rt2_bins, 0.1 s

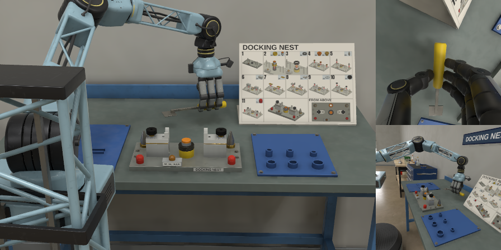R 827 -278 72, -3 -2 -100, -90 -43 4, 18, tips 0 -21 175, 30 20 178, 0 20 178, -30 20 178. Base. Camera -911 -462 750, 91 13 -40, 14 -99 -1

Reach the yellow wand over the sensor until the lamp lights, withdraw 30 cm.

0 136 126 120 128 128 111 250 128 128 128 128 128 128 128 128 128 128 128 128 128 128 128
